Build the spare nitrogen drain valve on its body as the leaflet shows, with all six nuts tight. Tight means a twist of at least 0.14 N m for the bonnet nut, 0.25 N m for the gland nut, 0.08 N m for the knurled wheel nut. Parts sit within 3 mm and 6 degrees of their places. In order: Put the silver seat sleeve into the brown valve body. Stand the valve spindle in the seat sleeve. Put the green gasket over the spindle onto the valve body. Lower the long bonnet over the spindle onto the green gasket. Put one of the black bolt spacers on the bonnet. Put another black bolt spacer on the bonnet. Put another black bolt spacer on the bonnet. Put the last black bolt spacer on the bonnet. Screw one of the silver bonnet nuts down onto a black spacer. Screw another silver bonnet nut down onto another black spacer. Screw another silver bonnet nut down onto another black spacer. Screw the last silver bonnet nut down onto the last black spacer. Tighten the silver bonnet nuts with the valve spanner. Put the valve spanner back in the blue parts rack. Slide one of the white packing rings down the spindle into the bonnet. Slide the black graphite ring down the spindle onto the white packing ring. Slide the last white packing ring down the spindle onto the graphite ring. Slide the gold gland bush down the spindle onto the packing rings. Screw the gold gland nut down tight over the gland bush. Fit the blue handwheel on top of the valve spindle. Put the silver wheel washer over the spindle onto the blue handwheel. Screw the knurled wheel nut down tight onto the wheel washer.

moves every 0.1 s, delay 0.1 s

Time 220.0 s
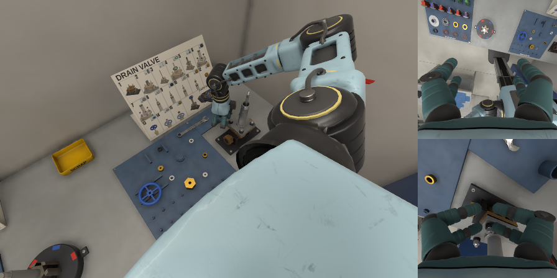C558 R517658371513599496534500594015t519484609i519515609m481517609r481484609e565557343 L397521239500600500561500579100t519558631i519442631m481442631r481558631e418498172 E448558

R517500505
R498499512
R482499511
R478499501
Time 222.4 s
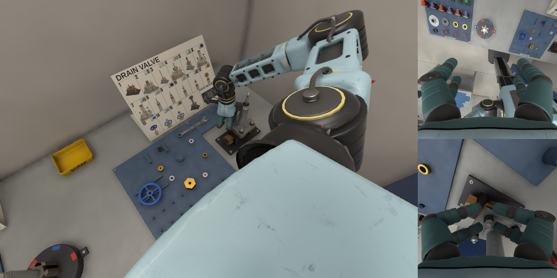C558 R522658372513599495534500594015t519484609i519515609m481516609r481485609e565556344 L397520239500600500561500579100t519558631i519442631m481442631r481558631e417499172 E448558

R479499501
R484499492r500502499
R503500485
R518499486
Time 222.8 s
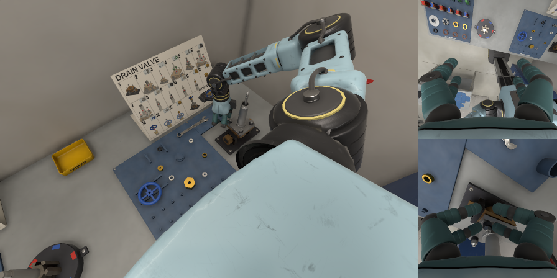C558 R516658372513599495534500594015t519484609i519515609m481515609r481484609e563557345 L397521239500600500561500579100t519558631i519442631m481442631r481558631e417498172 E448558

R522499496
R517499505
R498499512
R482499511
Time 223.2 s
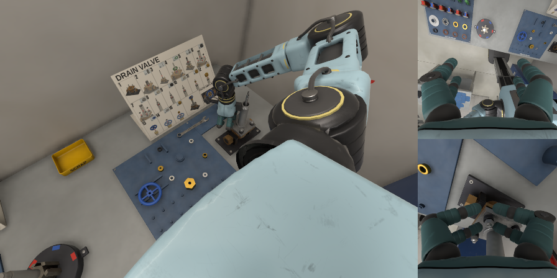C558 R522658372513599495534500594015t519484609i519515609m481516609r481484609e565556344 L397520239500600500561500579100t519558631i519442631m481442631r481558631e416499172 E448558

R478500501
R485499491
R504500485
R519499486
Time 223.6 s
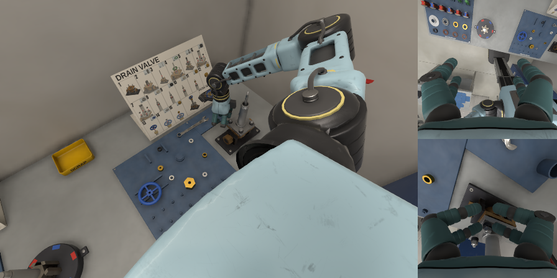C558 R516658372513599495534500594015t519484609i519515609m481515609r481484609e563557344 L397521239500600500561500579100t519558631i519442631m481442631r481558631e417498172 E448558

R522499496
R517500505
R498499512
R482499511
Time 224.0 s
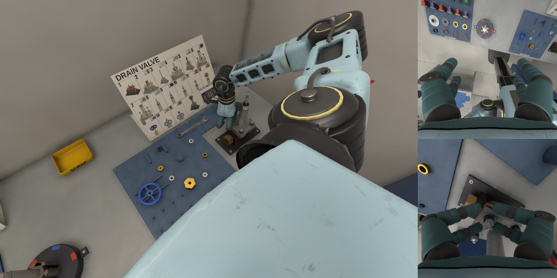C558 R521659372513599495534500594015t519484609i519515609m481516609r481484609e565556344 L397520239500600500561500579100t519558631i519442631m481442631r481558631e416499173 E448558

R478499501
R485499492
R504500485
R519499486
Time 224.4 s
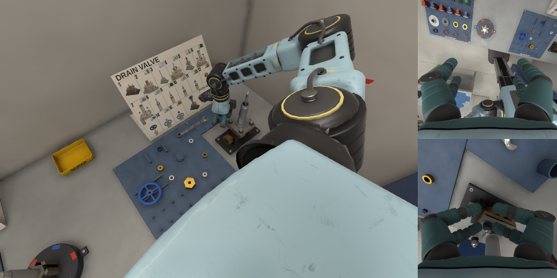C558 R516659372513599495534500594015t519484609i519515609m481515609r481484609e563557344 L397521239500600500561500579100t519558631i519442631m481442631r481558631e417498172 E448558

R522499496
R517500505
R498499512
R482499511
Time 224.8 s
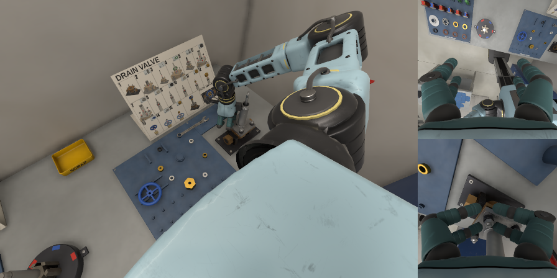C558 R522659372513599495534500594015t519484609i519515609m481516609r481484609e565556344 L397520239500600500561500579100t519558631i519442631m481442631r481558631e416499173 E448558

R478499501
R485500491
R504500485
R519499486
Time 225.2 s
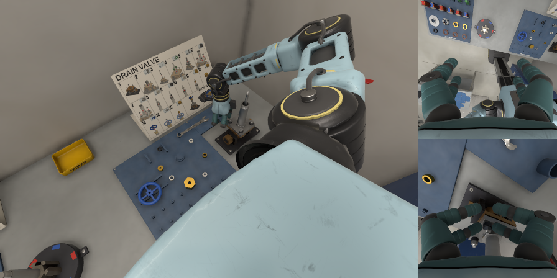C558 R516659372513599495534500594015t519484609i519515609m481515609r481484609e563558344 L397521239500600500561500579100t519558631i519442631m481442631r481558631e417498172 E448558

R522499496
R517500505
R498499512
R482499511
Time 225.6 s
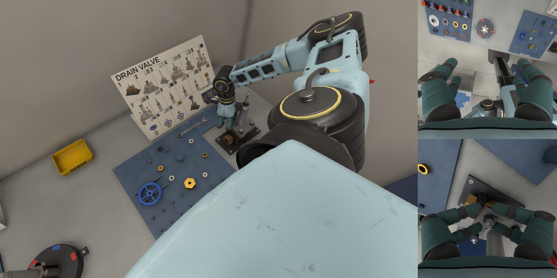C558 R522659372513599495534500594015t519484609i519515609m481516609r481484609e565557344 L397520239500600500561500579100t519558631i519442631m481442631r481558631e416499173 E448558

R478500501
R485499492
R503499485
R519499486
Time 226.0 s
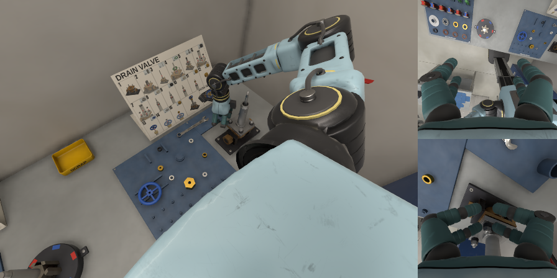C558 R516659372513599495534500594015t519484609i519515609m481515609r481484609e563558344 L397521239500600500561500579100t519558631i519442631m481442631r481558631e417498172 E448558

R522499496
R517500505
R498499512
R482499511
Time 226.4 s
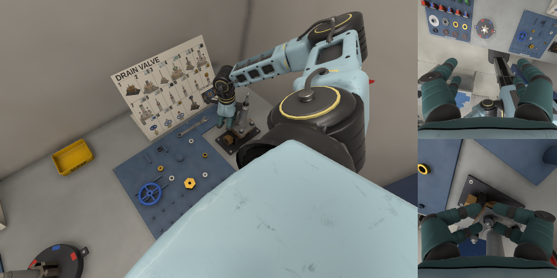C558 R521659372513599495534500594015t519484609i519515609m481516609r481484609e565557344 L397520239500600500561500579100t519558631i519442631m481442631r481558631e416499172 E448558

R478499501
R485500492
R504500485
R519499486
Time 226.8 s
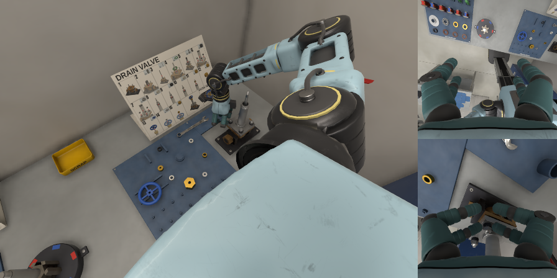C558 R516659372513599495534500594015t519484609i519515609m481515609r481484609e563558344 L397521239500600500561500579100t519558631i519442631m481442631r481558631e417498172 E448558

R523499496
R517500505
R498499511
R482499511
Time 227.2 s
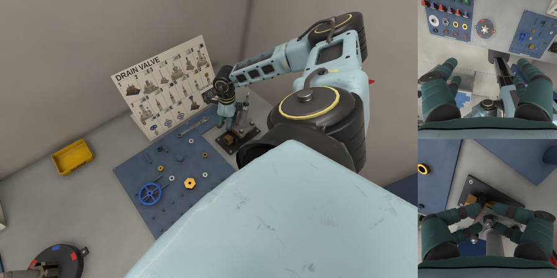C558 R522659372513599495534500594015t519484609i519515609m481516609r481484609e565557344 L397520239500600500561500579100t519558631i519442631m481442631r481558631e416499172 E448558

R479499501
R483500493
R492500490
R499499492
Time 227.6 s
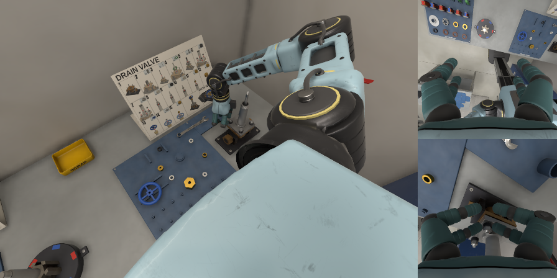C558 R516659372513599495534500594015t519484609i519515609m481515609r481484609e563558345 L397521239500600500561500579100t519558631i519442631m481442631r481558631e417498172 E448558

hold
hold
hold
R500491499t500498500i500503500m500502500r500498500
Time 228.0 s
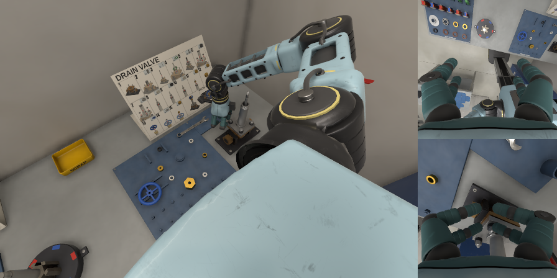C558 R515659372513599495534500594015t519484609i519515609m481516609r481484609e562558345 L397520239500600500561500579100t519558631i519442631m481442631r481558631e417499173 E448558

R499482499m500503500
R496475500500499500500
R492475502500497500500i500501500m500501500
R481479506500490501500
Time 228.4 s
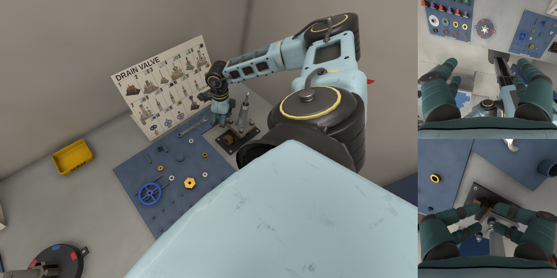C558 R515653372513599495533500594019t519482609i519518609m481518609r481483609e564556344 L397520239500600500561500579100t519558631i519442631m481442631r481558631e417498172 E448558

R471486508501483502500e485502507
R460497509501474504500e475507510
R455507509501467505500e469509511
R453520508500460506500
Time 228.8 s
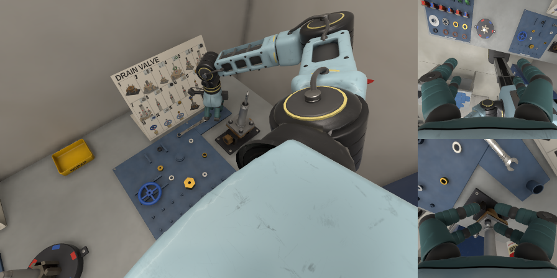C558 R504649375511599499511500599019t519482609i519518609m481518609r481482609e557558347 L397520239500600500561500579100t519558631i519442631m481442631r481558631e417498173 E448558

R456530508500456507500
R463538507499457507500
R471542507499461506500
R480541506499469505500
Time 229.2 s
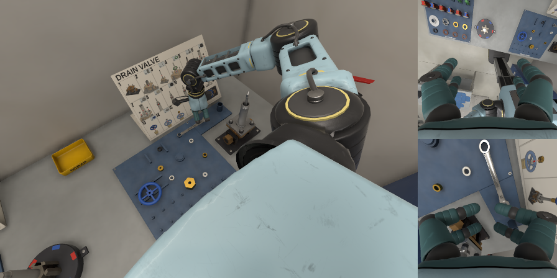C558 R489660378503600500460501592019t519482609i519518609m481518609r481482609e544565349 L397520239500600500561500579100t519558631i519442631m481442631r481558631e417498172 E448558

R487536505499477504500
R493527503500486503500
R497519501
R500511500
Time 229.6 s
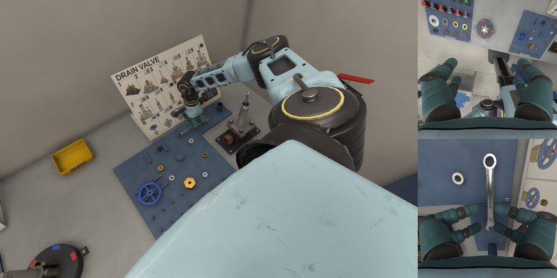C558 R484672380499600499437501578019t519482609i519518609m481518609r481482609e536572348 L397520239500600500561500579100t519558631i519442631m481442631r481558631e417498172 E448558

R500506500
hold
hold
hold
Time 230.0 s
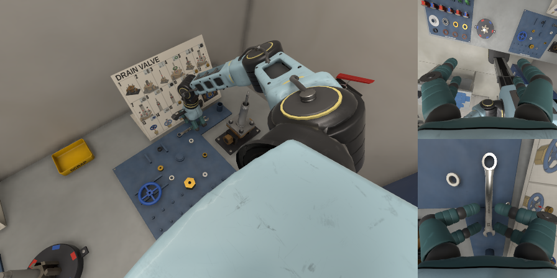C558 R483674380499600499437500578019t519482609i519518609m481518609r481482609e535573347 L397520239500600500561500579100t519558631i519442631m481442631r481558631e417498172 E448558

hold
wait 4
R500508500
R499517501500500499500
R499521500
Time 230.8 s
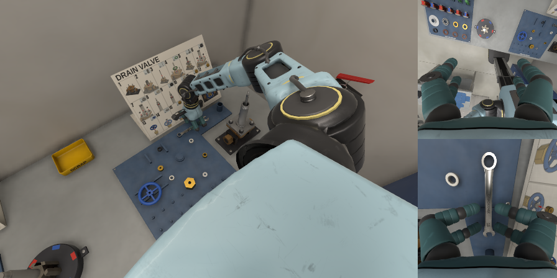C558 R483676381499600499437500578019t519482609i519518609m481518609r481482609e533575347 L397520239500600500561500579100t519558631i519442631m481442631r481558631e417498172 E448558

R499517499
R500510499
hold
hold
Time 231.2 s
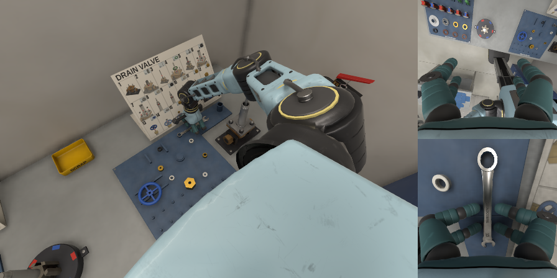C558 R483682381500600499437501578019t519482609i519518609m481518609r481482609e530578345 L397520239500600500561500579100t519558631i519442631m481442631r481558631e417498172 E448558

hold
hold
Rt500505500i500495500m500495500r500505500
hold
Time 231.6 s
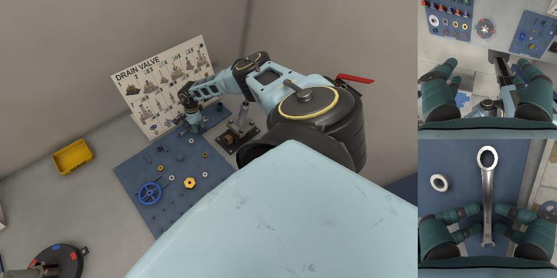C558 R483682381500600499437500578018t519483609i519517609m481517609r481483609e530578345 L397520239500600500561500579100t519558631i519442631m481442631r481558631e417498172 E448558

Rt500505500i500495500m500495500r500505500
Rt500505500i500495500m500495500r500505500
Rt500505500i500495500m500495500r500505500
Ri500497500m500495500r500501500
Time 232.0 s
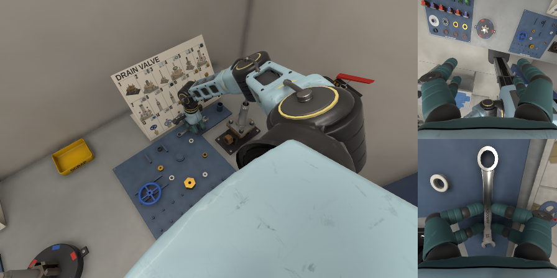C558 R483682381500600499437500578007t519489610i519512610m481512609r481488610e530578345 L397520239500600500561500579100t519558631i519442631m481442631r481558631e417498172 E448558

Rt500501498i500498498m500498498r500502498
Rt500501497i500497496m500497497r500504496
Rt500501498i500497497r500503497
Rt500503499i500496498m500496498r500505498
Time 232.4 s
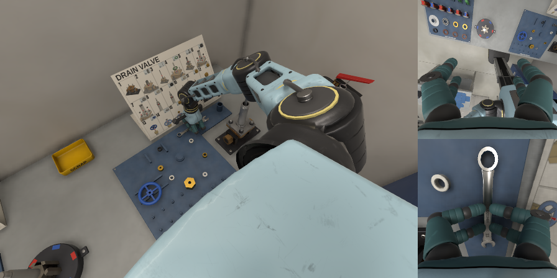C558 R483682381500600499437500578004t519490608i519510608m481510608r481490608e530578345 L397520239500600500561500579100t519558631i519442631m481442631r481558631e417498173 E448558

Rr500505498
Rt500504499i500495498m500495498r500506498
Rm500494497r500506497
Rt500503498i500494497
R501500499m500494496
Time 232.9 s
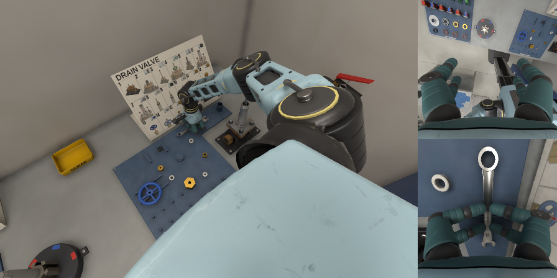C558 R483681381500600499437500578003t519491609i519510609m481510609r481490609e530578345 L397520239500600500561500579100t519558631i519442631m481442631r481558631e417498173 E448558

R501492499
R501482500500501500500
R501467501500508500500
R502456501500517500500
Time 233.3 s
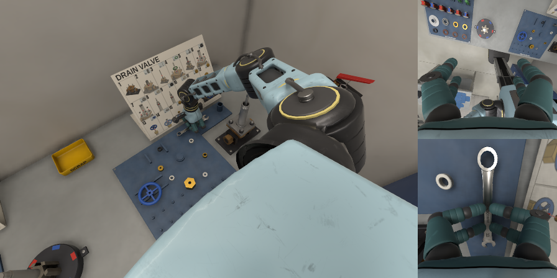C558 R483676381500600499439500579003t519491609i519510609m481510609r481490609e534574346 L397520239500600500561500579100t519558631i519442631m481442631r481558631e417498172 E448558

R505450499500529500500
R509449496500538500500
R513454491500542500500
R517461486499541500500
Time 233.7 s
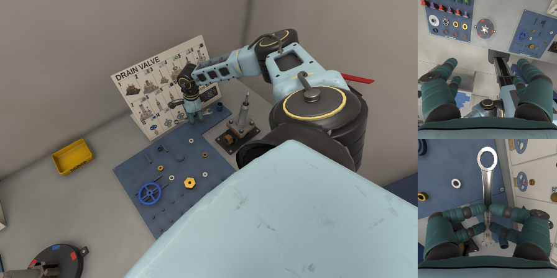C558 R485659380499600500475499597003t519491609i519510609m481510609r481490609e544565349 L397520239500600500561500579100t519558631i519442631m481442631r481558631e417498172 E448558

R522472483499536499500
R525483482499530499500
R526495484499521499500
R524504488499513500500
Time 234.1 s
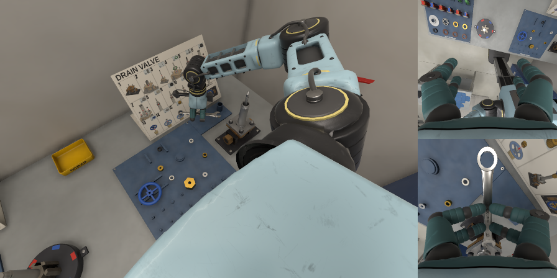C558 R493652375500600500514500599003t519491609i519510609m481510609r481490609e555560348 L397520239500600500561500579100t519558631i519442631m481442631r481558631e417498173 E448558

R518509493
R513510497
R507507499
R505504499
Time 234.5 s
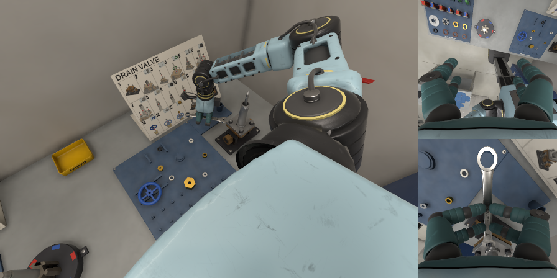C558 R498655373500600500519500598003t519491609i519510609m481510609r481490609e558559347 L397520239500600500561500579100t519558631i519442631m481442631r481558631e417498173 E448558

hold
hold
hold
R500499499
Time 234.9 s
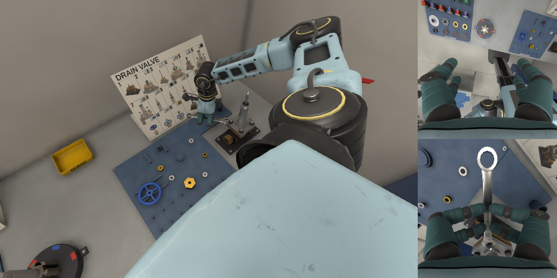C558 R499656373500600500519501598003t519491609i519510609m481510609r481490609e558559347 L397520239500600500561500579100t519558631i519442631m481442631r481558631e417498173 E448558

hold
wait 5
Rt500504497i500493495m500493495r500506496
R502499500501503500500t500506496i500491493m500491493r500509494
R504499502501505500500
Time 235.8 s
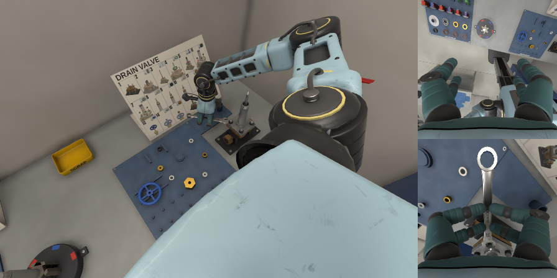C558 R499656374500600500519500598003t519491609i519510609m481510609r481490609e558559347 L397520239500600500561500579100t519558631i519442631m481442631r481558631e417498172 E448558

R505499501501505500500m500490493
R505499500
R504499499
R504499500
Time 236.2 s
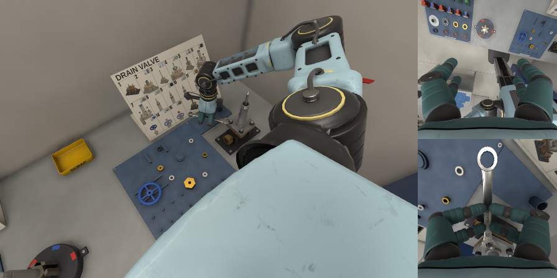C558 R501656374500600501524500597003t519491609i519510609m481510609r481490609e559559346 L397520239500600500561500579100t519558631i519442631m481442631r481558631e417498172 E448558

R504499500
R505499501
R505499500
R507499499
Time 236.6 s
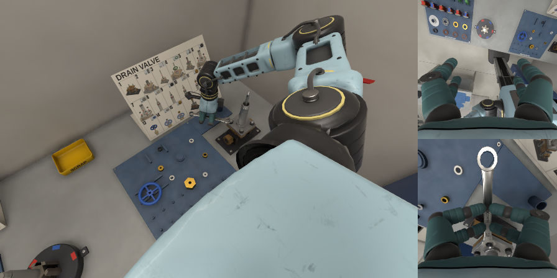C558 R502656375500600500524500597003t519491609i519510609m481510609r481490609e560559346 L397520239500600500561500579100t519558631i519442631m481442631r481558631e417498172 E448558

R506499498
R505499498
R504500498
R504499498
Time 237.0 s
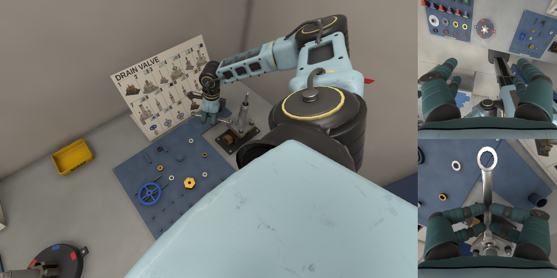C558 R503656375500600501524500597003t519491609i519510609m481510609r481490609e560558346 L397520239500600500561500579100t519558631i519442631m481442631r481558631e417498172 E448558

hold
hold
hold
R501499499
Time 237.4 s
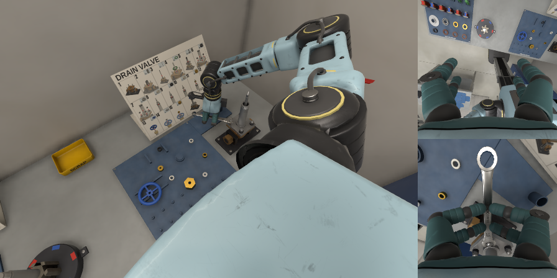C558 R504656375500600500523500597003t519491609i519510609m481510609r481490609e561558345 L397520239500600500561500579100t519558631i519442631m481442631r481558631e417498172 E448558

hold
Rt500506495i500489491m500489491r500510492
R501499499500502500500t500509493i500486488m500486488r500513489
R501499500500503500500r500514488
R501499501500505500500m500485487
R501499501500505500500
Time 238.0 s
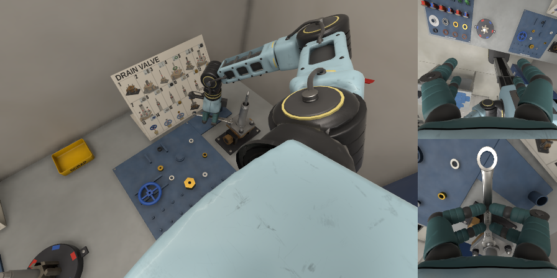C558 R504656375500600500525500597003t519491609i519510609m481510609r481490609e561558345 L397520239500600500561500579100t519558631i519442631m481442631r481558631e417498172 E448558

R502499502500506500500
R502499503500507500500
R502499503500508500500
R502499503500508500500
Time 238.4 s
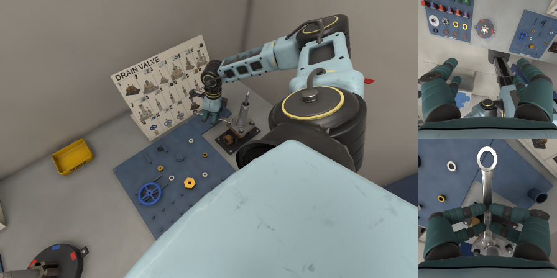C558 R505656376500600500533500595003t519491609i519510609m481510609r481490609e561558346 L397520239500600500561500579100t519558631i519442631m481442631r481558631e417498172 E448558

R503499504501509500500
R503499505501510500500
R503499504500510500500
R503499504500510500500
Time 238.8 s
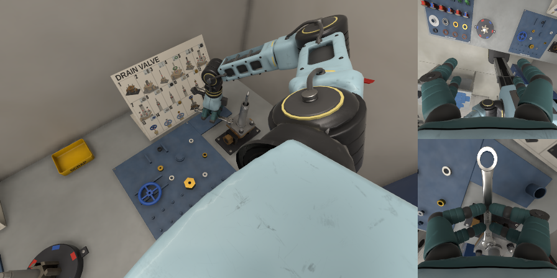C558 R505656378500600500543500590003t519491609i519510609m481510609r481490609e560558346 L397520239500600500561500579100t519558631i519442631m481442631r481558631e417498172 E448558

R503499504500510500500
R504498505501511500500
R504498504501510500500
R504498504501510500500
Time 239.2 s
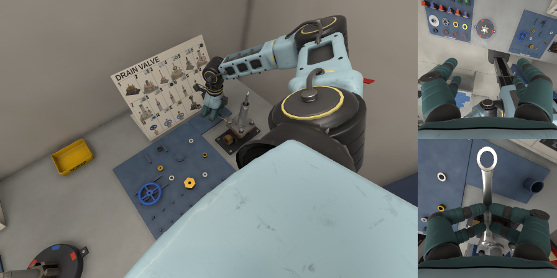C558 R506656380500600500554500584003t519491609i519510609m481510609r481490609e560559346 L397520239500600500561500579100t519558631i519442631m481442631r481558631e417498172 E448558

R504499504500510500500
R504499504500510500500
R504499504500510500500
R505499503500510500500
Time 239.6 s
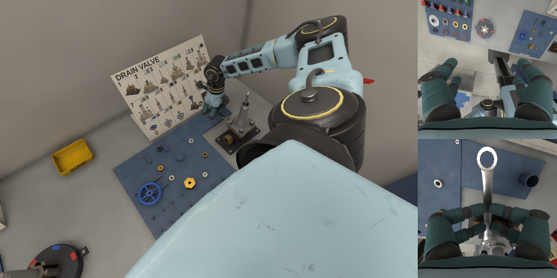C558 R508656383500600500563500577003t519491609i519510609m481510609r481491609e560559346 L397520239500600500561500579100t519558631i519442631m481442631r481558631e417498172 E448558

R505499503500510500500
R505498503501510500500
R505498503501510500500
R505499503500510500500
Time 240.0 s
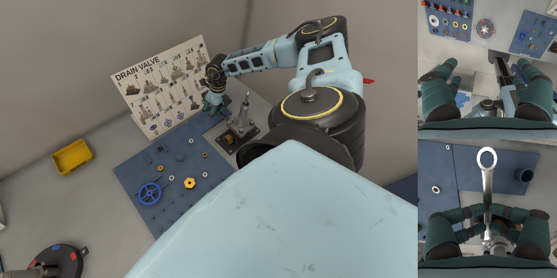C558 R509656384500600500572500569003t519491609i519510609m481510609r481491609e561559345 L397520239500600500561500579100t519558631i519442631m481442631r481558631e417498172 E448558

R505499503500510500500
R505499503500510500500
R505499502500510500500
R506499502500510500500
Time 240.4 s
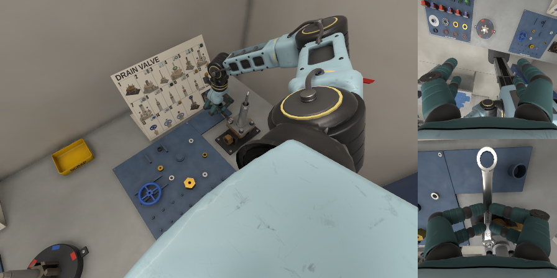C558 R511656386500600500580500560003t519491609i519510609m481510609r481490609e560559345 L397520239500600500561500579100t519558631i519442631m481442631r481558631e417498172 E448558

R506498502501511500500
R506498502501511500500
R506498502501510500500
R506499502500510500500
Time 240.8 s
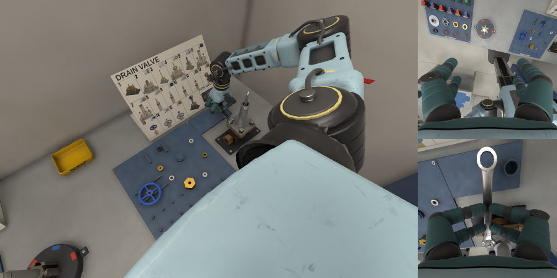C558 R513656387500600500587500549003t519491609i519510609m481511609r481491609e561558345 L397520239500600500561500579100t519558631i519442631m481442631r481558631e417498172 E448558

R506499501500510500500
R506499501500510500500
R506499501500510500500
R506499501500510500500
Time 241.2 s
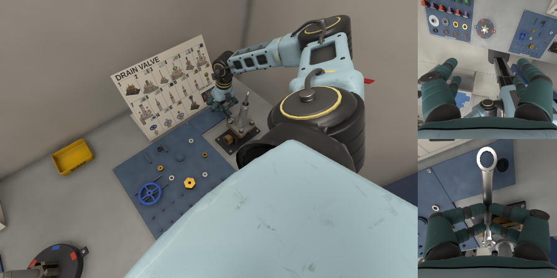C558 R515656388500600500592500539003t519491609i519510609m481511609r481491609e562558345 L397520239500600500561500579100t519558631i519442631m481442631r481558631e417498172 E448558

R506498501501510500500
R506498501501510500500
R507499500500511500500
R507499500500511500500
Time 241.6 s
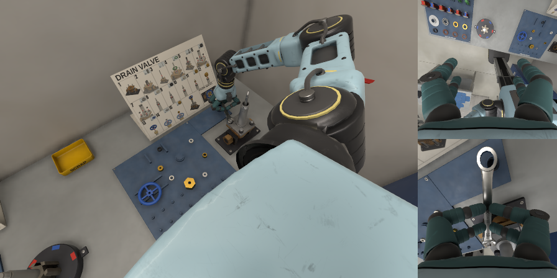C558 R517656389500600500596500527003t519491609i519510609m481511609r481491609e562558345 L397520239500600500561500579100t519558631i519442631m481442631r481558631e417498172 E448558

R507499500500511500500
R507499500500510500500
R507499499500510500500
R507499499500510500500
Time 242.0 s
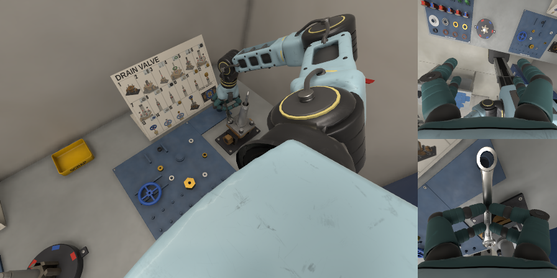C558 R519656390500600500599500515003t519491609i519510609m481510609r481491609e563557344 L397520239500600500561500579100t519558631i519442631m481442631r481558631e417498172 E448558

R506498499501510500500
R506498499501510500500
R507499499500510500500
R507499499500510500500
